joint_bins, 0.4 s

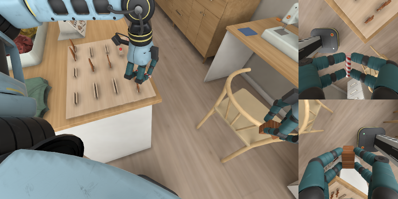R joints 99 58 -84 120 -78 99 64, 397 -198 243, 0 1 -100, -100 0 0, 20, tips 19 -18 131, 19 18 131, -19 18 130, -19 -18 131. L joints 120 57 -107 120 -72 89 60, 401 198 242, 0 0 -100, 100 -1 0, 6, tips 19 11 109, 19 -11 109, -19 -11 108, -19 11 109. Torso joints 730. Base. Head 27 55. Camera 118 31 580, 51 26 -82, 45 -89 0

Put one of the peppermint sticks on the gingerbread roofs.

128 128 128 128 128 128 128 12 128 128 128 128 128 128 128 128 128 128 128 128 128 128 128 128 128 128 128 0 128 128 128 128 128 128 128 128 128 128 128 128 128 35 180 102 128 128
